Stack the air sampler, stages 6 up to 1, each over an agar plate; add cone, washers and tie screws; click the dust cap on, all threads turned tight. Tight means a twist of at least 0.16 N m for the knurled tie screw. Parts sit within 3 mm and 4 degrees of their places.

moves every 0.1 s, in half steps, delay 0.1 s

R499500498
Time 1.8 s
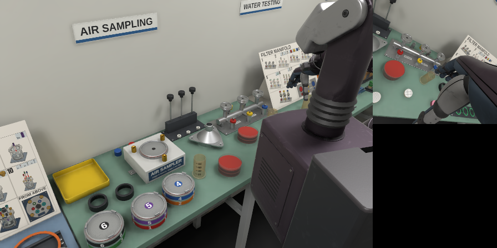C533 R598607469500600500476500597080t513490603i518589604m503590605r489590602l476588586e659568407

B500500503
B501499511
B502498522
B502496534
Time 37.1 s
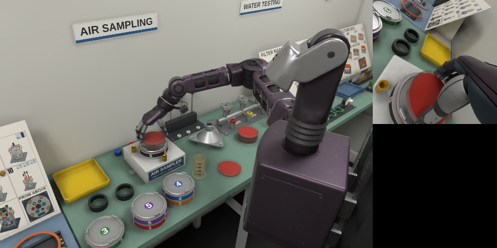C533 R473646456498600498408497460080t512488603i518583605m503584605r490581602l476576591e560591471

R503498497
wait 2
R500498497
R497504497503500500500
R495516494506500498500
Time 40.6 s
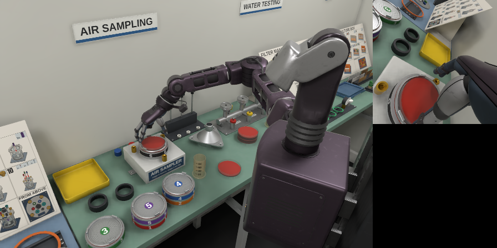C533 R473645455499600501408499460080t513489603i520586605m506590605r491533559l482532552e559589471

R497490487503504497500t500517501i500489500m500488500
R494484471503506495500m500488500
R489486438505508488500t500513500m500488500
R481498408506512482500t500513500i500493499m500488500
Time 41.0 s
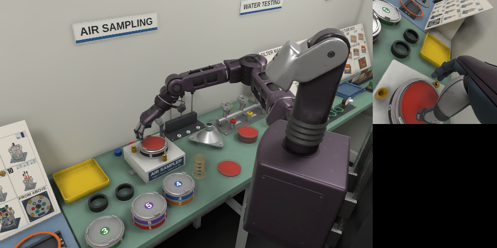C533 R472643452502600502407502463059t513505604i520575606m506578605r491534556l482532551e557587470

R476508381507518478500t500513500i500489500m500488500
R473516367508520475500t500512500i500488500m500488500e394454451
R472520360508522472500t500503500i500488500m500488500e381456436
R472522360505522472500t500502500i500495500m500495500e377466421
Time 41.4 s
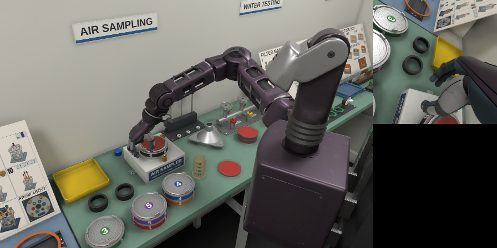C533 R468645429518598506405519474031t513519604i520564606m506563605r491534556l482532550e542580464

R474522362503522473500t500502500i500495500m500496500
R476524368503520473500
R479524386503516476500t500503499i500497499m500497499r500500499l500500499
R484528411501514483500t500501500i500499500m500499500
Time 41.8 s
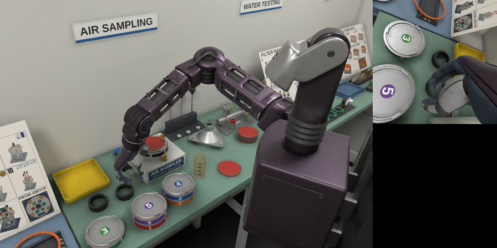C533 R463650404537593505408537488023t513521604i520557605m506557605r491534556l482532550e519576448

R490530445501510489500t500503499i500498499m500498499
R496530471500506494500t501507499i500496500m500496499r500500498l500501498e477514473
R499520490500502497500t500500501i500501500m500501500r501500500l500500501e490508488
Ri500502501m500502501r500500501l500500501e497502497
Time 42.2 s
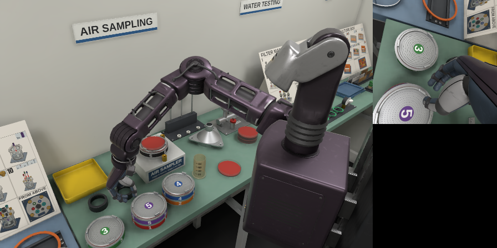C533 R462655394544590504410544494015t513526603i520554605m506554604r491534554l482533549e509579438

hold
Rt500498500
hold
R503510497500496500500
R505530496498488501500
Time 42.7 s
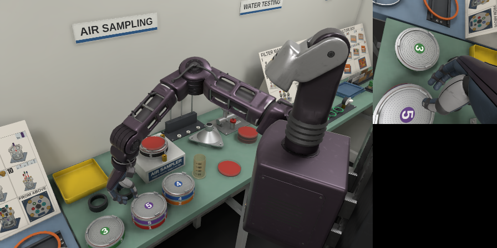C533 R461656394544590504410544494022t513522605i520557606m506557605r491534556l482533550e508579437

R505544496498486501500
R503544497e495542507
R503532497e498536507
R502516499e501522507
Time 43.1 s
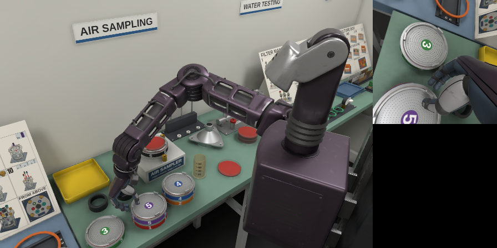C533 R462664393543590506411544487022t513522605i520557606m506557605r491534556l482533550e507585438

hold
hold
R500500497t500506500i500493500m500495500
hold
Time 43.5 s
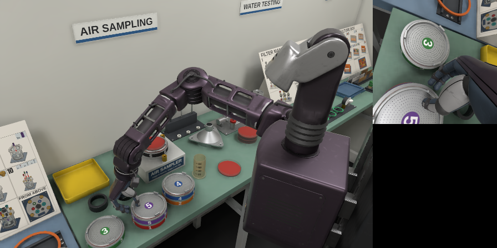C533 R462665393543590506411543487022t513522605i520557606m506557605r491534556l482533550e507588438

Ri500493500m500494500
Rt500505500i500493500m500494500
Rt500506500i500493500m500494500
Rt500507500i500498499m500494500
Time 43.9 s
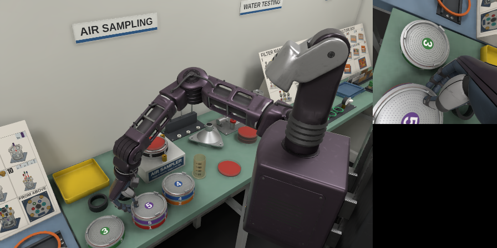C533 R462665393543590506411544488010t512526605i520549607m506549606r491534556l482533550e507588438

Rt500504499i500497499m500498499
Rt501510497i499494498m499497498r500500499
Rt501514495i498492498m499495497r500500497l501500498
Rt502516494i498491497m499494497
hold
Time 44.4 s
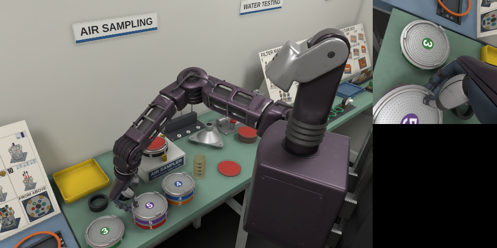C533 R462665393543590506411544488007t512527605i520547606m505547606r491534555l482533550e507588438

Rt502515495r500500498l501500498
Rr500500498
Rr500500498l500500498
hold
R502498499r500500498l500500498
R502486499
R502470499
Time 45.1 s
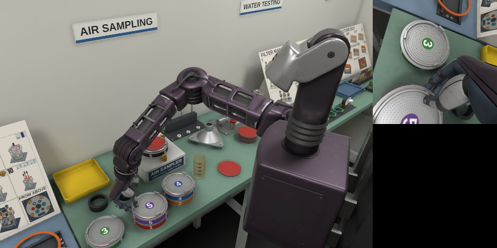C533 R462665393543590506411543488007t512527605i521546606m505547605r492533551l482533546e507588438

R502444499500496500500r500501498l500501499
R500428500500492500500
R499422508500490500500
R500432518502490499500
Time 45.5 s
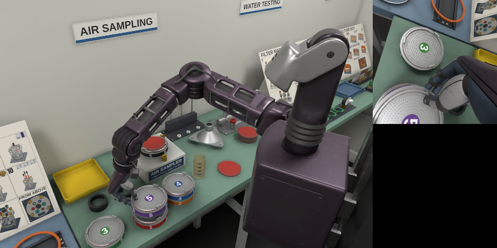C533 R462656394543590507411543485007t512527605i521546606m505547605r492534548l482534544e509583440

R502444530502492499500r500501499l500501499
R500454540502492499500
R500464552500492500500e528486526
R501474565500490500500e529494531
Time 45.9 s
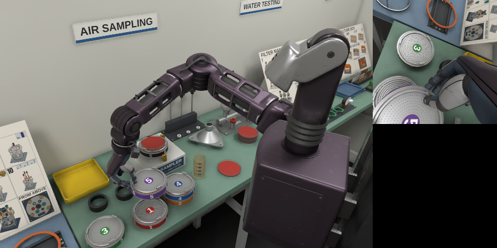C533 R462645399542590510412543480007t512527605i521546606m505547605r492535548l482535543e513578443

R499482582500488500500e534504537
R500488598500486497500e535512538
R499490606502486499500e538514538
R499490609502486499500e534514534
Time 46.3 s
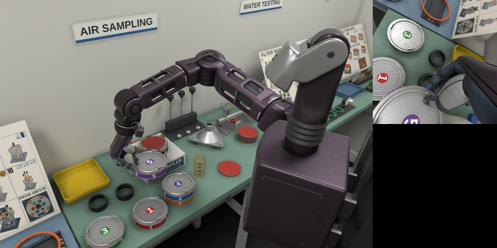C533 R462641415542590512414543473007t512527605i521546606m505547605r492535547l482535543e520578450

R499490609502486499500e530518529
R499492609502486499500e525508520
R500496601502486499500e515502511
R499502588501488502500e509502508
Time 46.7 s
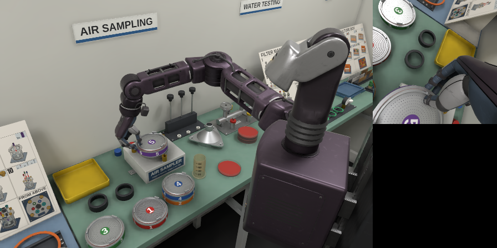C533 R462639438541590516417544465007t512527605i521546606m505547605r492535547l482535543e526581456

R500514558501490502500e504514507
R499522530
R499516508502498499500
hold
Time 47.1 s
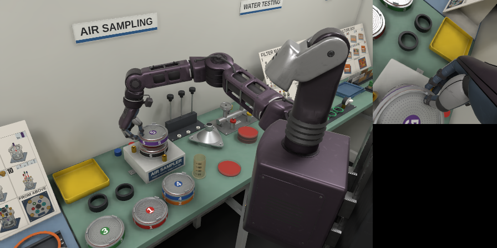C533 R461642451539590519419543460007t512527605i521546606m505547605r492535547l482535543e528583457

R502498496
hold
hold
R500510494498500501500
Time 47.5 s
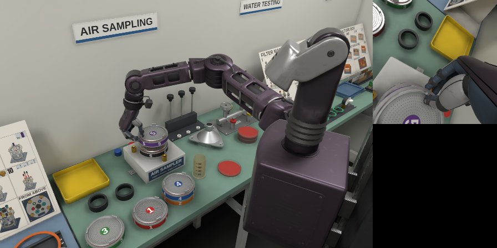C533 R461643451539590519419544460007t512527605i521546606m505547605r492535547l482535543e527584457

R501522492
R501528492497500500500
R500522494
R502514496
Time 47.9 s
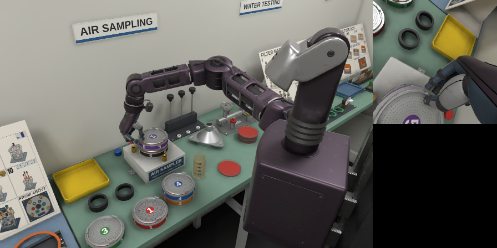C533 R461646451539590518419543459007t512527605i521546606m505547605r492535547l482535543e527586458

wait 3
R500500497t501508498i499496499m500497499
Rt501500500i500499500m500499500
Rt500498500i500502500m500502500
R500496497t500496500i500506500m500505500
